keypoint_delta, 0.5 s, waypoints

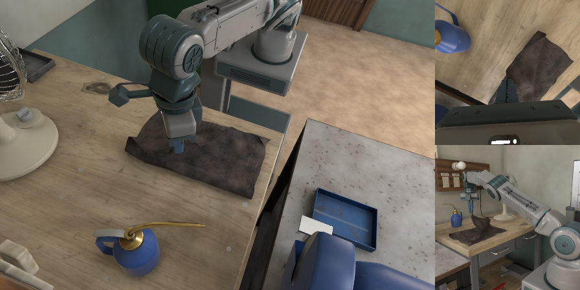R -45 454 339, 0 100 -1, -29 0 96, 2. Camera 590, 6 79 60, 100 -8 0

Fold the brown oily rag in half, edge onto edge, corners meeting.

R499499500499499503502499494
